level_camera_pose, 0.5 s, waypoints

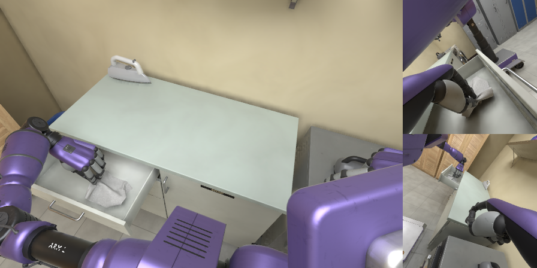R 608 703 336, -5 100 4, -82 -6 57, 0, tips 57 137 165, 50 192 212, 10 71 112, -17 65 103, -38 65 95. L -482 1006 524, 18 98 -6, -94 19 28, 0, tips 25 -71 218, 37 -92 221, 7 -90 218, -22 -88 213, -48 -92 191. Camera 1807, 4 77 64, 100 -6 0
R652676334495600504418494557000t500500500i500500500m500500500r500500500l500500500 L380752381518598494406519528000t500500500i500500500m500500500r500500500l500500500

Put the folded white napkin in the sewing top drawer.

R652676334495600503418494556000i500500501 L372756384518598494406519529000t504473490i498519493m500505498r500499500
